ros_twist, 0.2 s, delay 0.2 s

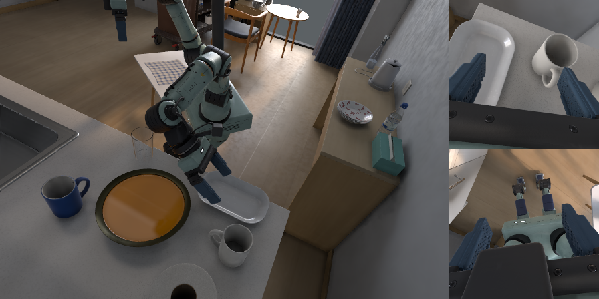R 297 22 279, 0 0 -100, 0 -100 0, 94. L 127 696 169, -55 48 -68, 60 80 8, 94. Camera 340 1069 710, -35 -63 -70, -93 34 15

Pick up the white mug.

right_twist: {linear: {x: 0.000, y: 0.000, z: 0.000}, angular: {x: 0.00, y: 0.00, z: 0.00}}
right_gripper: {position: 0.094}
left_twist: {linear: {x: 0.019, y: 0.046, z: -0.058}, angular: {x: 0.03, y: 0.19, z: -0.07}}
left_gripper: {position: 0.094}
